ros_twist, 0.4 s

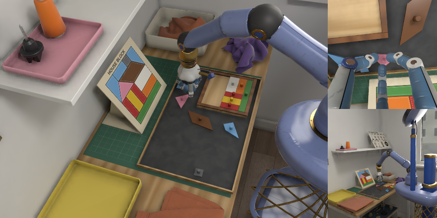R 595 20 80, -1 0 -100, 43 90 0, 18, tips 0 -17 147, 15 9 146, -15 8 146. Base. Camera 134 822 1092, 38 -51 -77, -85 -52 -8

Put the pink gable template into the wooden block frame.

twist: {linear: {x: 0.074, y: 0.019, z: -0.012}, angular: {x: 0.00, y: 0.00, z: -0.04}}
gripper: {position: 0.017}
thumb: {thumb_x: 0.000, thumb_y: 0.000, thumb_z: 0.000}
index: {index_x: 0.000, index_y: 0.000, index_z: 0.000}
middle: {middle_x: 0.000, middle_y: 0.000, middle_z: 0.000}
cmd_vel: {linear: {x: 0.000, y: 0.000}, angular: {z: 0.000}}
